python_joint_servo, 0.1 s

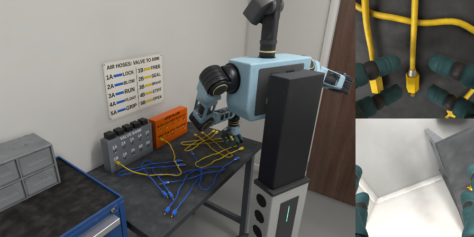R joints -40 65 32 136 69 -97 -61, 302 -366 1031, 0 0 -100, 0 100 0, 112, tips 19 -66 131, 19 66 131, -19 66 131, -19 -66 131. L joints 34 -3 -77 74 33 -87 -97, 337 -90 836, 0 0 -100, 98 20 0, 25, tips 19 20 109, 19 -21 109, -19 -20 109, -19 20 109. Torso joints 833. Base. Camera -719 779 1549, 83 -41 -37, -45 -90 -2
right.servo_j([-0.694, 1.132, 0.564, 2.372, 1.210, -1.685, -1.057])
right.gripper.move(0.112)
right.move_thumb(0.019, -0.066, 0.131)
right.move_index(0.019, 0.066, 0.131)
right.move_middle(-0.019, 0.066, 0.131)
right.move_ring(-0.019, -0.066, 0.131)
left.servo_j([0.598, -0.056, -1.338, 1.287, 0.570, -1.511, -1.689])
left.gripper.move(0.025)
left.move_thumb(0.019, 0.020, 0.109)
left.move_index(0.019, -0.021, 0.109)
left.move_middle(-0.019, -0.020, 0.109)
left.move_ring(-0.019, 0.020, 0.109)
torso.move(0.833)
base.move(0.000, 0.000, 0.000)

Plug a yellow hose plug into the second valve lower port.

right.servo_j([-0.694, 1.132, 0.564, 2.372, 1.211, -1.685, -1.057])
left.servo_j([0.576, -0.074, -1.357, 1.205, 0.549, -1.431, -1.702])
left.move_thumb(0.019, 0.021, 0.109)
left.move_index(0.019, -0.021, 0.110)
left.move_middle(-0.019, -0.021, 0.109)
left.move_ring(-0.019, 0.021, 0.109)
